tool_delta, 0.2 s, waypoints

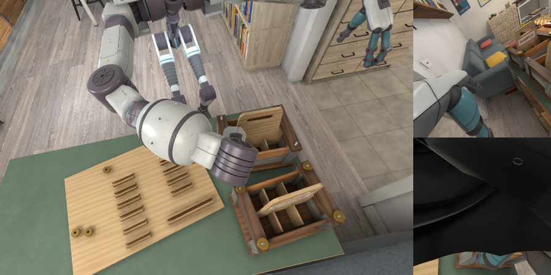R 35 613 287, 0 100 1, 23 -1 97, 30, tips 22 33 153, 34 84 155, 9 83 154. L 478 477 605, 1 100 0, -34 0 94, 119, tips 21 14 152, 30 -130 154, 6 -130 154. Camera 1523, -6 86 50, 100 7 0

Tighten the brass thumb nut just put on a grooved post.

R500500500500500500492t500503500i500495500m500495500 L500500500
